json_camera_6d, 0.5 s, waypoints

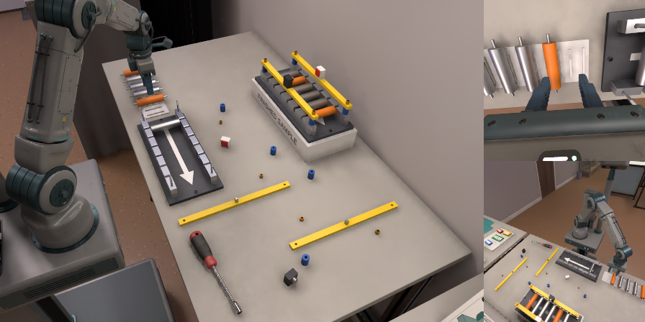R -313 -248 1284, 0 70 72, 41 66 -63, 42. Base. Camera 843, 1 -69 -72
{"arm": {"position": [-0.313, -0.248, 1.284], "rotation": [0.910, -0.294, 0.291, 0.414, 0.655, -0.632], "gripper": 0.042}, "base": [0.000, 0.000, 0.000]}

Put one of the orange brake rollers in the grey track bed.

{"arm": {"position": [-0.323, -0.250, 1.312], "rotation": [0.910, -0.295, 0.290, 0.414, 0.659, -0.628], "gripper": 0.042}, "base": [0.000, 0.000, 0.000]}
